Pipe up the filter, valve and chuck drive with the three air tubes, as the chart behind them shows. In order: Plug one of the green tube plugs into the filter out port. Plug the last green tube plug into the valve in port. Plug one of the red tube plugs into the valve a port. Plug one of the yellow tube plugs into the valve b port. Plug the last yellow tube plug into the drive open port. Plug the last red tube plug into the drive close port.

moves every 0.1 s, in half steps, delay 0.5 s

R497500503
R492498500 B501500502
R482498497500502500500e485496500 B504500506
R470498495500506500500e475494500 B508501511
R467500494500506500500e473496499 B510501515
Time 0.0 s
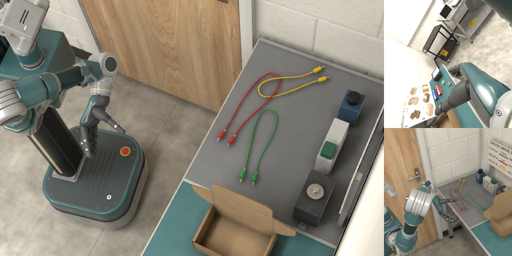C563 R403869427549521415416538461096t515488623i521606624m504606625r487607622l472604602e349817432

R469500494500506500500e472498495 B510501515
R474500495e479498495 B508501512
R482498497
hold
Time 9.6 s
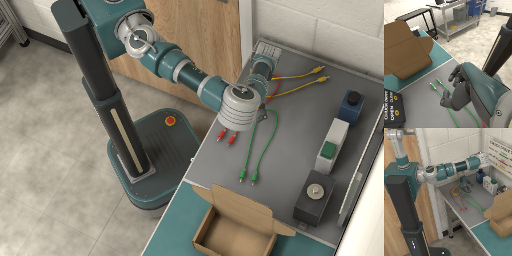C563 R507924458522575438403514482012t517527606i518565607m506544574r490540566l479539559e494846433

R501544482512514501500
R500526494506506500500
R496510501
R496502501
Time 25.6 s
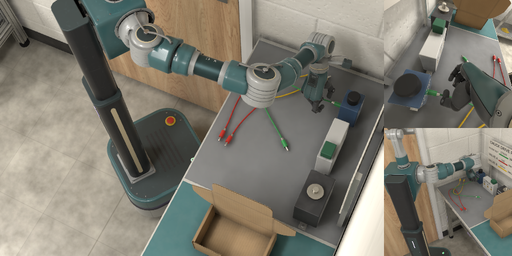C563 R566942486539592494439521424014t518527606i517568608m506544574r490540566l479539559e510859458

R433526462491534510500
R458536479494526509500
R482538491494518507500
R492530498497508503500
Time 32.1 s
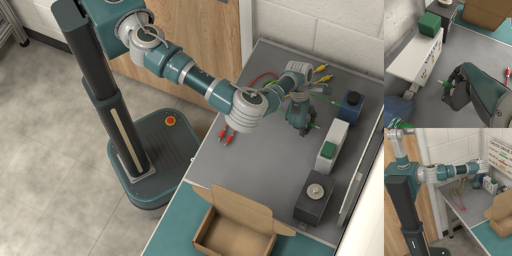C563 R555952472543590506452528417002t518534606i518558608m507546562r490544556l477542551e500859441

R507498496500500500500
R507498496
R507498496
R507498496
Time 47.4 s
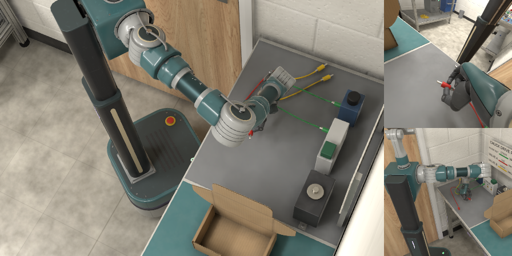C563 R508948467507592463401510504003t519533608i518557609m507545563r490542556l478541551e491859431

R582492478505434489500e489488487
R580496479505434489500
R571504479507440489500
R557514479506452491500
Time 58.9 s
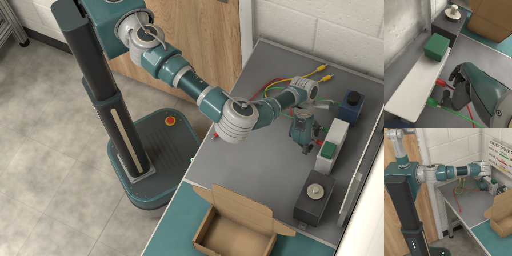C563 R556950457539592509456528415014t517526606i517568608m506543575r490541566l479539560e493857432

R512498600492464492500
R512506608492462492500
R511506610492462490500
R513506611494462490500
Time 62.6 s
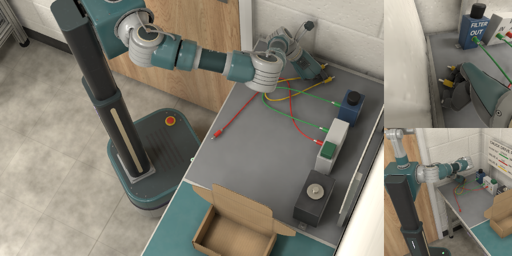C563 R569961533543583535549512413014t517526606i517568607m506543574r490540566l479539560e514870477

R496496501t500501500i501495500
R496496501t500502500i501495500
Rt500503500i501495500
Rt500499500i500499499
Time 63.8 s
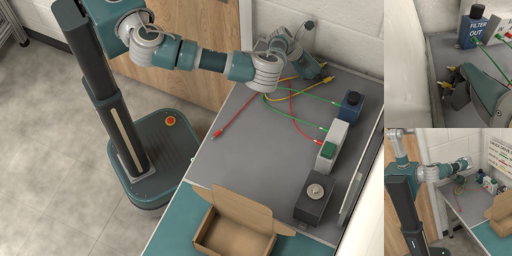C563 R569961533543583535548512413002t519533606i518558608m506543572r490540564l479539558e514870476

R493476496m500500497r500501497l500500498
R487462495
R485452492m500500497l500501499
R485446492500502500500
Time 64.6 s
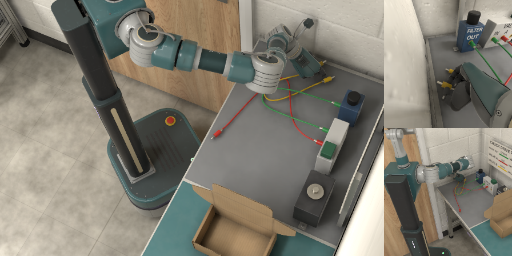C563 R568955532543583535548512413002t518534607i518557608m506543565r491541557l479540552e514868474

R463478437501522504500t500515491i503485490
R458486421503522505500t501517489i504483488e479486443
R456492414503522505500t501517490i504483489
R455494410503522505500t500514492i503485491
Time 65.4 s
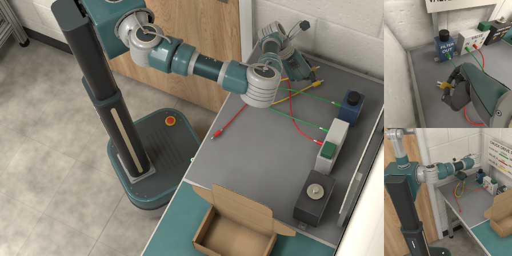C563 R558941516546584528529516406002t518534606i518557608m506545563r490543556l478542551e510859459

R459500409503524503500
R463504410503524503500t504512493
R466504409503522505500
R466504409503522503500
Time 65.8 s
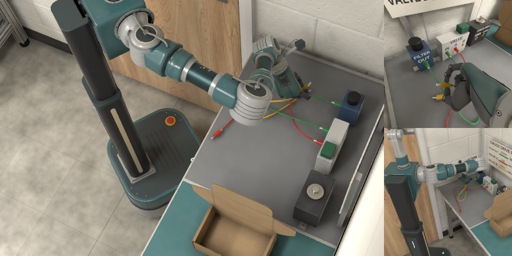C563 R551940499547585523516518403002t517533607i527556609m506545563r490543556l478542551e503858445

R466506407503522503500t506512493i494489492
R466506407503522503500
R466506407503522503500
R466506409503522503500t503512493i503489494
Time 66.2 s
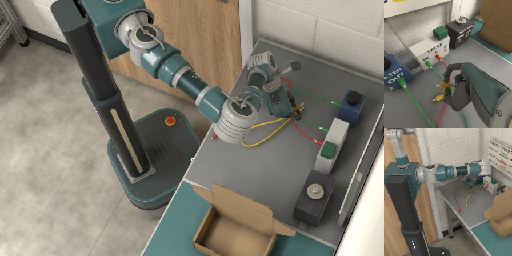C563 R542940479549586518498521402001t515534607i528556608m506545563r490543556l478542551e492856432

R466506409503522503500
R466506409503522503500
R468506409503522503500i500488493
R468504413504522501500
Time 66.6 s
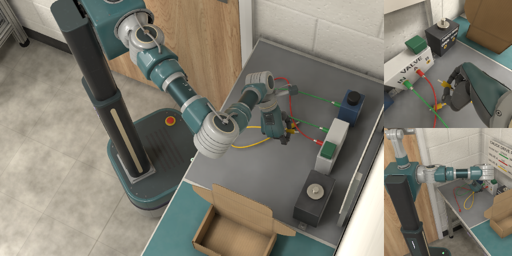C563 R536942459549586513483523404003t519534607i518557609m506545563r490543556l478542551e480854421

R473504427504518501500
R480502449502512500500
R490500473500508500500
R496500491500504500500
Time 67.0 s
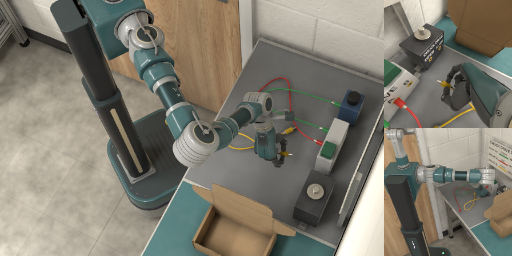C563 R529943440549587508468526409002t520534606i522557609m506545563r490543556l478542551e467852414

hold
hold
R498498501
hold
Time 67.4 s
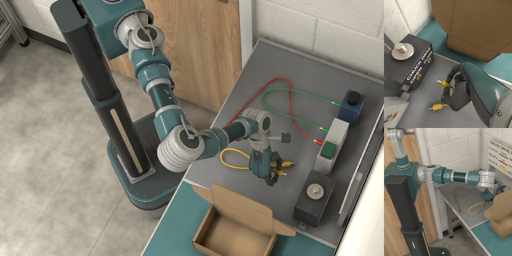C563 R524944427549587504458528413002t519534606i521557609m506545563r490543556l478542551e457849410

R499498504
R503500513501498504500
R508502527504498509500
R518502552509498515500
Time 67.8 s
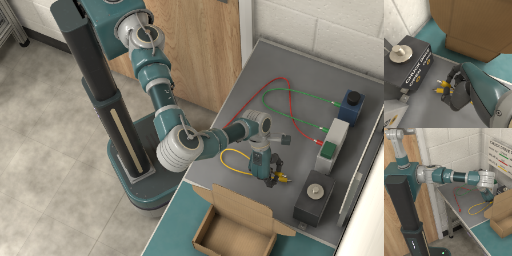C563 R524945426549587504457528414002t519534606i521557609m506545563r490543556l478542551e457849410

R524504574513496522500e555522520
R531508588514496526500e572520533
R533510589513496528500
R532512578512496526500
R525516562511496521500
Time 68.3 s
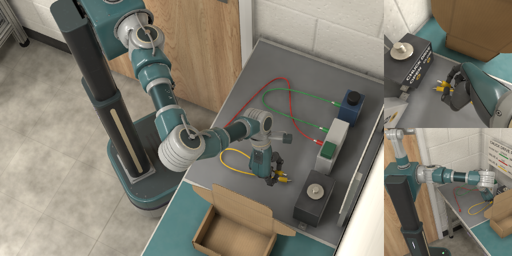C563 R525945428546589505457527414002t519534606i521557609m506545563r490543556l478542551e458849411

R515516537507498514500
R508512518504498507500e529502518
R503506505e516498510
hold
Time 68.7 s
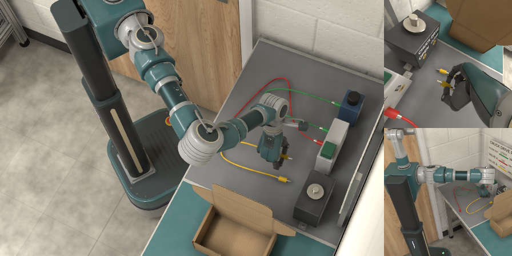C563 R530946444531594514455528415002t519534606i521557609m506545563r490543556l478542551e472853416

hold
hold
R519498490t503511494i500488492
R540498479
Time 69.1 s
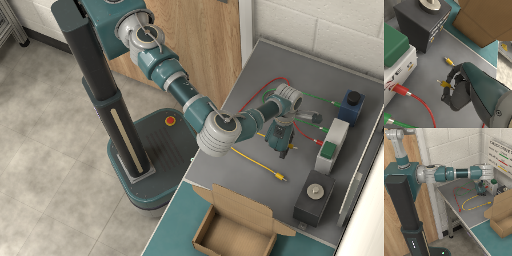C563 R534950454520596520453527416002t519534606i521557609m506545563r490543556l478542551e482855422

R552498474499502498500
R550498476i498487491
R545496478
R538496481i500488492
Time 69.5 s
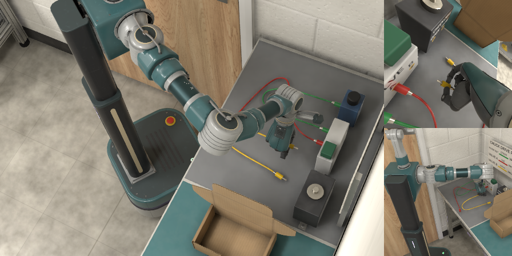C563 R535950454520596520453527416002t519534606i521557609m506545563r490543556l478542551e482854423

R524498486i502490494
R513498491
R507498496
R507498496
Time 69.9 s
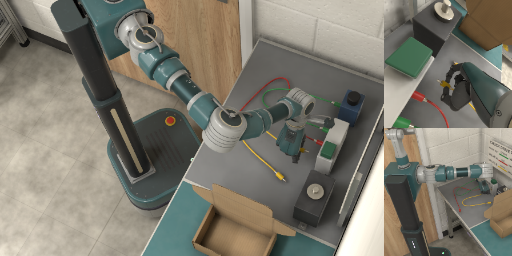C563 R544950449520596520453527416003t520533607i521557609m506545563r490543556l478542551e485855425

R509498496
R510498494t501514492i503487492
R509498496t501517490i504485490
R507498496t501519489i504483488
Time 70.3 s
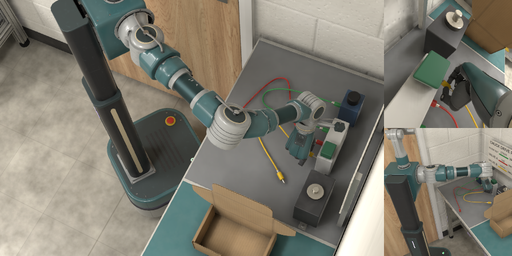C563 R550950446520596520453527416003t521533607i518557608m506545563r490543556l478542551e488855427

Rt502521487i505481486
Rt502523485i505479484
Rt502524484i506478483
hold
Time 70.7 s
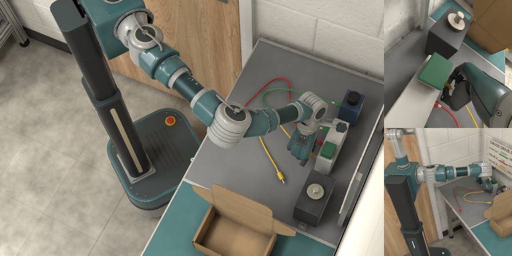C563 R551950445520596520453527416003t521533607i518557608m506545563r490543556l478542551e489855428

R502496499
R496496501
R491496504
R486498507
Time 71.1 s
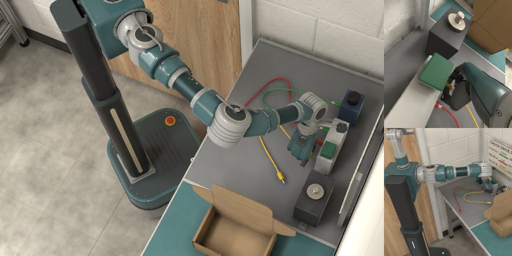C563 R551950445520596520453527416002t521534607i518557608m506545563r490543556l478542551e489855428

R485498509t501522485i505479484
Rt500518489i504483488m500500499
Rt499513492i503486492m500501498r500501499l500501499
Rt499511494i502489494m500500499
Ri502489493
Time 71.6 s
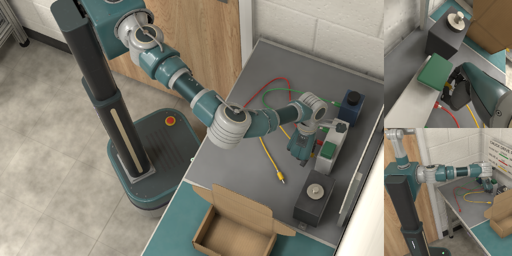C563 R551950445521596520453527416002t521534607i518557608m506545563r490543556l478542551e488855428

R496498501m500500501l500500501
hold
Rt499511494m500500501r500499501l501499501
R500498500497490495500
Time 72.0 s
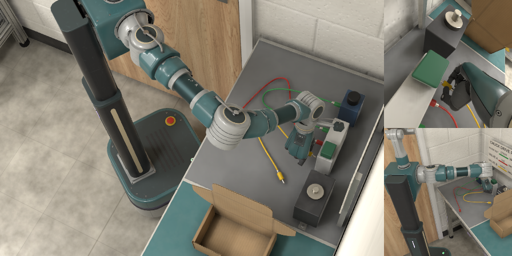C563 R549950446521596520453527416002t521534607i518557608m506546562r490543555l478542550e488855427

R500500500496480491500
R500502498495478488500
R500500500496482491500
R500500502497488495500
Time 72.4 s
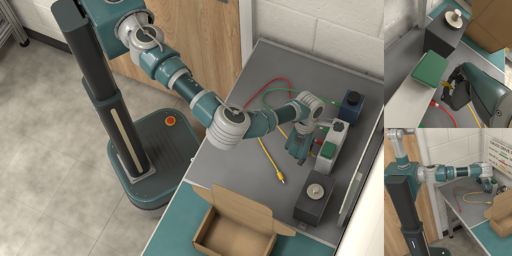C563 R549950446521596520453527416002t520534607i518557608m506546562r490544555l477543550e487855427

R498498501
hold
hold
hold
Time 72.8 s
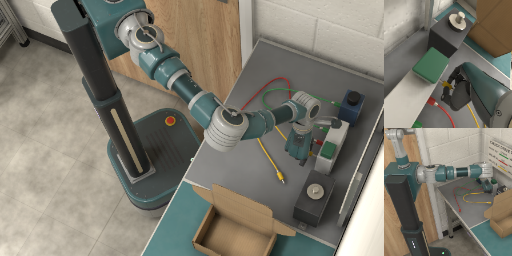C563 R549950446523595520463527411002t520534607i518557608m506545562r490543556l478542551e486855426

R498498500500504498500
R500498500499506498500
R502500499
R505498497
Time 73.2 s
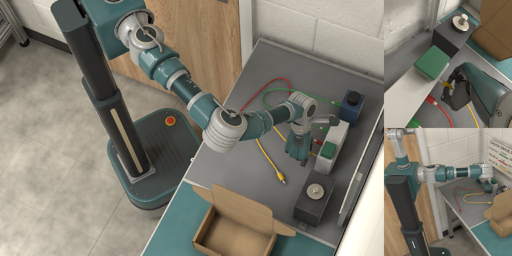C563 R550950446524595520468527409002t520534607i518557608m506545562r490543556l478542551e485855425

R507498496t498511494
R507498496
R509498498
R509498498t499512493i503487492
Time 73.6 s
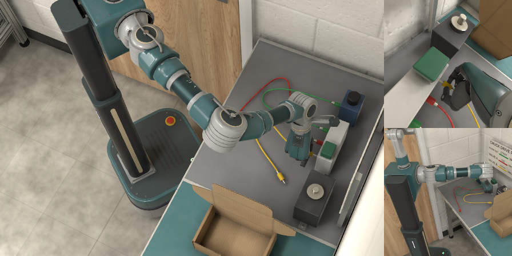C563 R550950446525595519466527410002t520534607i518557608m506545562r490543556l478542551e485855425

R506496500t500514491i504484490
Rt501517490i504482488
Rt501519488i504480486
R502498500t501521486i505479484
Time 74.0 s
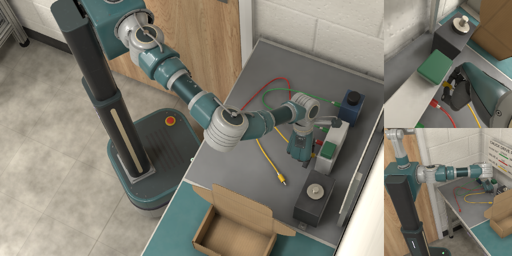C563 R552951445525595518466527410002t519534607i518558608m506545562r490543556l478542551e486855426

Rt502523484i506477482
Ri505477482
hold
hold
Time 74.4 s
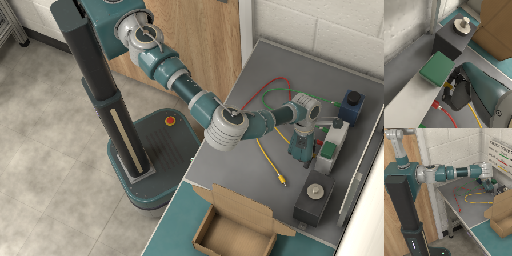C563 R552951444525595518466526410002t518534607i518558608m506545562r490543556l478542551e487855426

R504496501
R508496500
R513496499
R515496500
R516496500500500498500
R519496499
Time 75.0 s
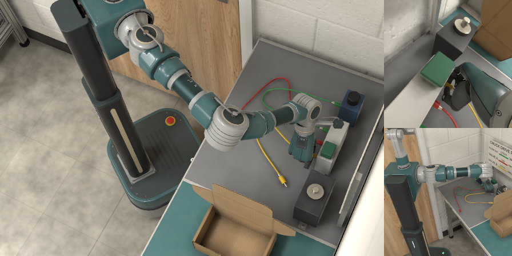C563 R553951444525595518466526410002t518535607i518558608m506545562r490543556l478542551e487855426

R519496499
R517496498
R515496500
hold
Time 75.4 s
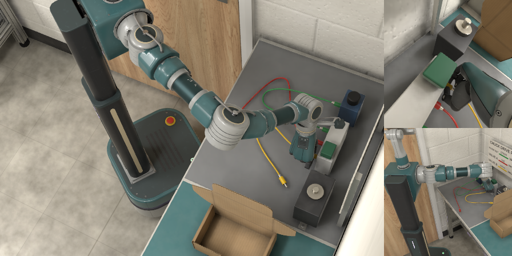C563 R553951444525595518466526410002t518535606i518558609m506545562r490543556l478542551e487855427

R513496497
R511496497
R504496499
R497496503
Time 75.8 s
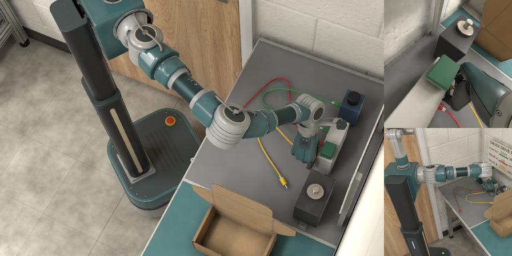C563 R555951443525595518465527410002t518535606i518558609m506545562r490543556l478542551e488856428

R497496505
hold
hold
Rt502518490i504481488
Rt500506497i501493497
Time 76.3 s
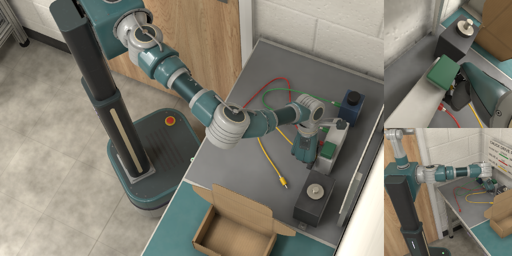C563 R555951443526595518465527410002t517535606i518558609m506545562r490543556l478542551e488856428

Rt500499500i500501500
Rt500499500
Rt500498500i500502500
Rt500497500i500501499
Rt500494500i500505499m500499502r500499501l500499501
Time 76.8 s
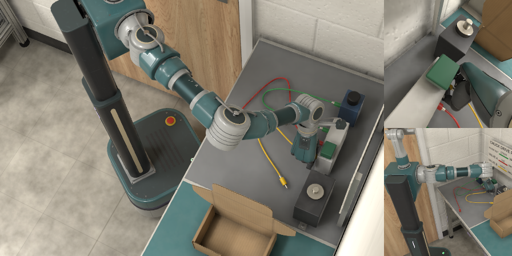C563 R555951443526595518465527410002t518535607i518558609m506545562r490543556l478542551e487855427

Rt499493500i499508499m500498506r500499502
Rt499496500i499508499m500498507r500498506l501498505
Ri499503500m500499507r500499504l501499504
Ri500499500m500500505l501498504
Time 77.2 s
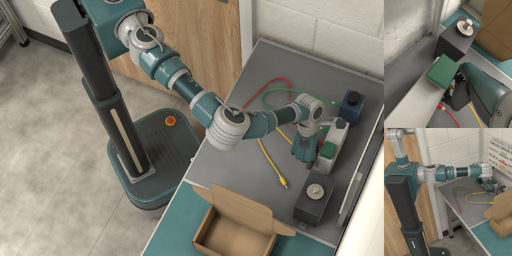C563 R555950444526595518466527410005t518533607i518561609m506545562r490543556l478542551e487855427

R494492500m500501504r500498503l501499503
R491484502r500498503
R488470505498504500500m500500501r500499503l500500502
R482460506496510499500
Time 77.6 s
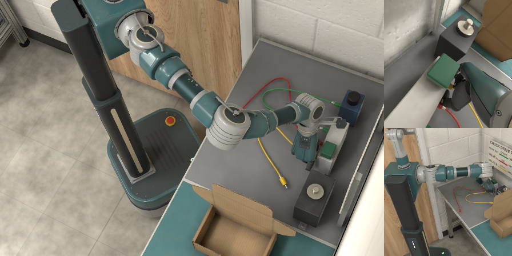C563 R555950444526595519466527410015t517527606i517569608m506543569r490541560l479540554e487855427

R472460503491520496500r500501501
R460470496485532494500r500501501l500501501
R446486484481544495500
R434498475476552496500
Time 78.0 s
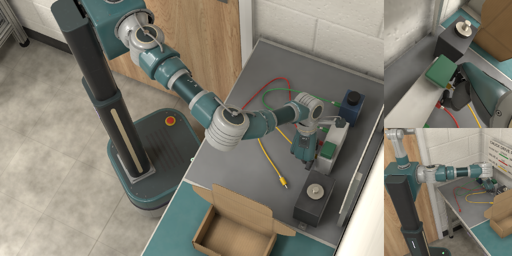C563 R554949444526595518466527410014t517527607i517568608m506544574r491539564l479538558e487855426

R424508466474556497500
R420512465473556499500
R430518468475554502500e516504510
R444526475478550505500r500500501e528504521
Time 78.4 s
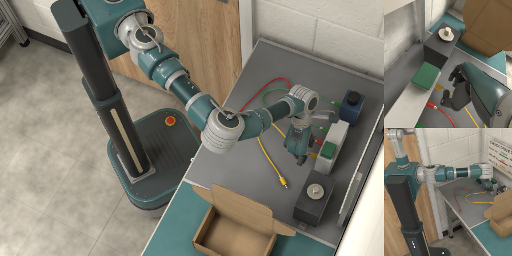C563 R548942443531595507452522415014t517527607i517568608m506543574r491540565l479539559e484854424

R467532485482540506500
R479538493486530505500
R490532498493516502500
R496522501
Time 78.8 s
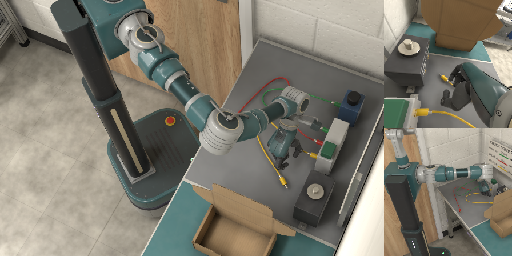C563 R534944436529593479423509437014t517527606i517568608m506543574r491540565l479539560e483855424

R498510501
hold
hold
hold
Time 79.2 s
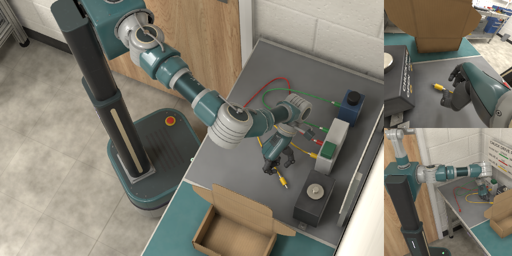C563 R527951432519591462409501458014t517527606i517568608m506543574r491540566l479539560e489856428

R500508492
R503518482
R504526478
R505528481
R504528484500500500500
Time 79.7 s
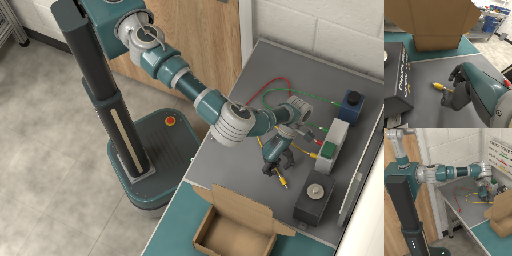C563 R527953432518591462409501458014t517527606i517568608m506543574r491540566l479539560e491858430

R501526488
R500522494
R499518498
hold
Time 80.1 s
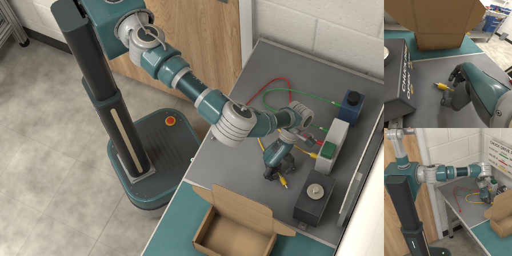C563 R528957429518591462409500458014t517527606i517568608m506543574r491540566l479539560e491859431

hold
R498506500t499499501m500500501
hold
hold
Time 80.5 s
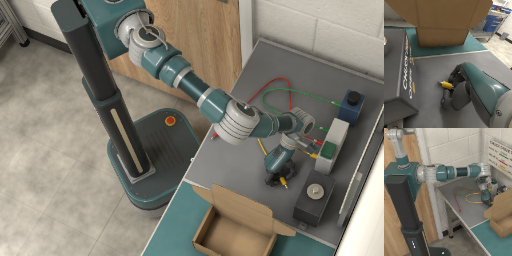C563 R529962427518591462409500458014t517527606i517568608m506543574r491540566l479539560e493861433

hold
R498502500500502500500t499504501i500496501
R500500500500504500500t500504501
R498500500i501495500
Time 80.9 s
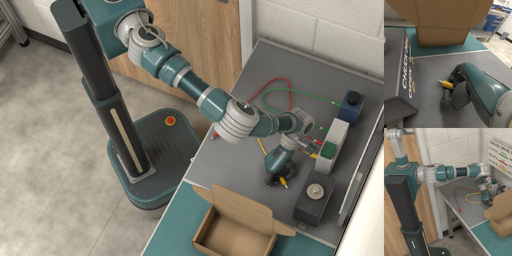C563 R529962427518591462409500458013t518527606i517567607m506543574r491540566l479539560e493861434

Rt500503500i501495500
Ri501495500
Rt499502500i500495500
R498502501t500503500i499500500
R498502501t500503498i500496498m500500499r500500499
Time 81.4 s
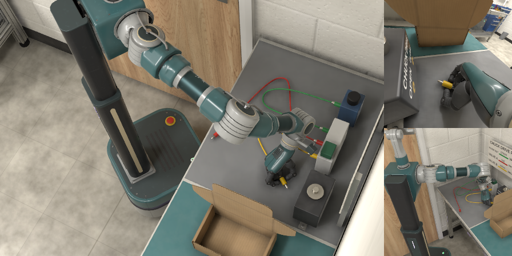C563 R529962427517591462409501460010t518529606i518565608m506543574r491540566l479539560e493861434

Rt501512494i502488493m500500497r500500497l500500498
Rt502520488i504480487
Rt503521487i505480486m500500497r500500497l501500497
Rt503523487i505479486m500500497r500500497
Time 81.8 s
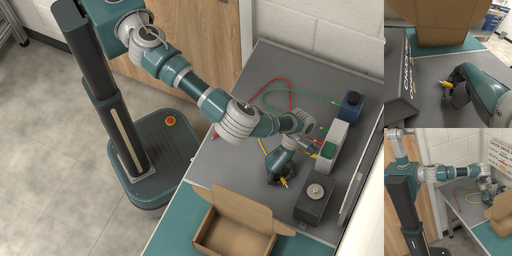C563 R529962427517591462408500460005t518532606i518559608m506543574r491540566l479539560e493861434

Rm500500497l501501498
R498496501m500500497r499500497l500500498
R498490501m500500497l500500498
R498476501t502520489i504480487m500500497r500500497l500500498
